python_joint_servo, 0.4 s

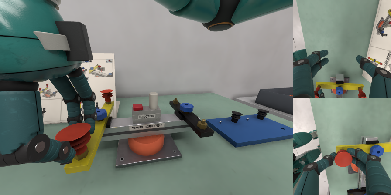R joints 93 31 -68 115 87 -97 116, 334 10 127, 7 -4 -100, 96 -25 7, 24, tips 0 -21 145, 12 20 146, -12 22 146. L joints 90 57 -67 96 -86 94 44, 484 173 157, 0 0 -100, 97 -25 0, 69, tips 0 44 145, 12 -43 147, -12 -43 147. Torso joints 481. Base. Head -24 20. Camera 193 -38 227, 86 -38 -34, -41 -91 0
right.servo_j([1.621, 0.543, -1.186, 2.001, 1.518, -1.697, 2.032])
right.gripper.move(0.024)
right.move_thumb(0.000, -0.021, 0.145)
right.move_index(0.012, 0.020, 0.146)
right.move_middle(-0.012, 0.022, 0.146)
left.servo_j([1.571, 0.990, -1.169, 1.668, -1.493, 1.639, 0.761])
left.gripper.move(0.069)
left.move_thumb(0.000, 0.044, 0.145)
left.move_index(0.012, -0.043, 0.147)
left.move_middle(-0.012, -0.043, 0.147)
torso.move(0.481)
base.move(0.000, 0.000, 0.000)
head.move(-0.420, 0.350)

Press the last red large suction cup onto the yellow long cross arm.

right.servo_j([1.618, 0.543, -1.187, 2.001, 1.515, -1.696, 2.032])
right.gripper.move(0.035)
right.move_thumb(0.000, -0.027, 0.146)
right.move_index(0.012, 0.026, 0.146)
right.move_middle(-0.012, 0.028, 0.146)
left.servo_j([1.570, 0.989, -1.170, 1.667, -1.493, 1.638, 0.760])
left.gripper.move(0.070)
left.move_index(0.012, -0.043, 0.146)
left.move_middle(-0.012, -0.043, 0.146)
